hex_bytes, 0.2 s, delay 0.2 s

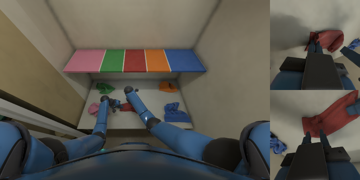R -9 799 397, 19 98 -6, -89 19 42, 33. L -138 856 398, 52 85 9, 84 -53 14, 7. Base. Head 0 54. Camera 1697, 0 81 58, 100 0 0

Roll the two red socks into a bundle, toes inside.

7C87527C0696816897989800800800800800800F0B800800800800800
